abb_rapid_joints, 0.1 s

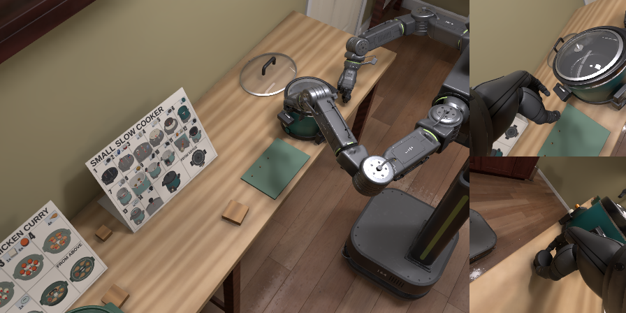R joints 73 32 -87 95 103 -59 -51, 452 -8 32, 0 0 -100, -26 96 0, 19, tips 13 17 104, 13 61 105, 5 37 53, -8 35 47, -18 35 43. L joints 83 79 -72 110 89 -64 7, 503 331 199, 0 -1 -100, -91 42 0, 22, tips 13 -15 105, 13 -63 105, 5 -36 62, -8 -34 55, -18 -33 50. Torso joints 732. Base. Camera 31 1332 1399, 36 -49 -80, -81 -59 0
T_ROB_R: MoveAbsJ [73.0,31.7,-87.5,95.2,102.9,-58.6,-50.7], vmax, fine, tool0;
T_ROB_R: g_MoveTo 19.3;
T_ROB_R: Set_thumb [12.9,17.1,104.3];
T_ROB_R: Set_index [12.8,60.6,105.0];
T_ROB_R: Set_middle [5.3,37.5,52.7];
T_ROB_R: Set_ring [-8.1,35.5,47.2];
T_ROB_R: Set_little [-18.3,35.2,42.7];
T_ROB_L: MoveAbsJ [83.3,78.8,-72.4,109.9,88.6,-63.9,7.0], vmax, fine, tool0;
T_ROB_L: g_MoveTo 22.0;
T_ROB_L: Set_thumb [12.8,-15.1,104.5];
T_ROB_L: Set_index [12.6,-62.9,105.4];
T_ROB_L: Set_middle [5.4,-36.5,62.4];
T_ROB_L: Set_ring [-8.4,-34.3,55.2];
T_ROB_L: Set_little [-18.2,-33.0,50.3];
Set_torso [732.4];
Set_base [0.0,0.0,0.0];

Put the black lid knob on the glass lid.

T_ROB_R: MoveAbsJ [77.1,31.3,-85.1,96.0,104.7,-61.6,-46.4], vmax, fine, tool0;
T_ROB_R: g_MoveTo 4.1;
T_ROB_R: Set_thumb [14.8,37.5,99.1];
T_ROB_R: Set_index [15.5,39.1,98.3];
T_ROB_R: Set_middle [5.3,37.5,52.6];
T_ROB_R: Set_ring [-8.2,34.7,47.9];
T_ROB_R: Set_little [-18.1,35.2,42.6];
T_ROB_L: Set_thumb [12.1,-15.0,104.5];
T_ROB_L: Set_index [12.6,-63.2,105.4];
T_ROB_L: Set_middle [5.4,-36.5,62.6];
T_ROB_L: Set_little [-18.0,-33.0,50.4];
Set_base [0.0,-0.1,0.0];
